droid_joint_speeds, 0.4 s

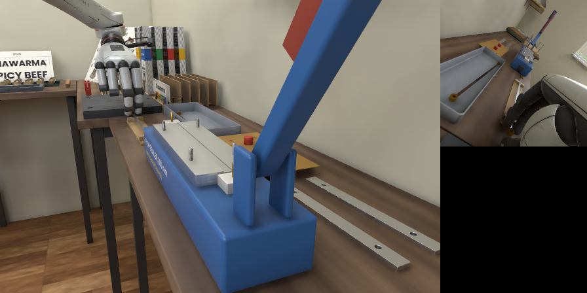R joints -52 62 47 -89 146 83, 531 390 27, 0 -23 -97, -1 -97 23, 13, tips 22 49 176, 34 84 178, 9 84 178, -14 57 94, -30 55 84. Torso joints 401. Base. Camera 411 -507 205, 37 88 -31, 92 -39 0

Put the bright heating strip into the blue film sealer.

[0.00, 0.00, 0.00, 0.00, 0.01, 0.00, 0.92, 0.000, 0.006, 0.000, -0.001, -0.006, 0.002, 0.000, -0.003, -0.001, 0.000, 0.000, 0.000, 0.000, 0.000, 0.000, 0.000, 0.000, 0.000, 0.000]
